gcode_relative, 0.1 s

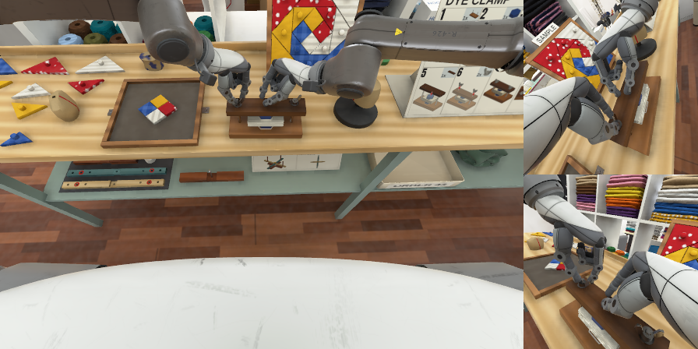R 572 -10 959, -1 53 -85, 88 41 25, 0, tips 17 39 134, 18 61 135, 7 47 80, -11 43 71. L 563 63 964, 0 0 -100, -70 72 0, 0, tips 17 -42 133, 16 -69 136, 7 -47 74, -11 -44 66. Base. Head 0 62. Camera 120 0 1389, 47 0 -88, 0 -100 0

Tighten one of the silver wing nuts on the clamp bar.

T1 G91 G1 X0.0 Y0.0 Z0.0 A0.0 B0.0 C0.0 S0.8
T1 M100 (thumb) 1.0 1.1 0.1
T2 G91 G1 X0.0 Y0.0 Z0.0 A0.0 B0.0 C0.0 S14.5
T2 M100 (thumb) -0.5 2.7 0.3
T2 M100 (index) 0.0 -1.3 0.0
T2 M100 (middle) -0.5 0.1 1.0
T2 M100 (ring) 0.0 0.3 0.9
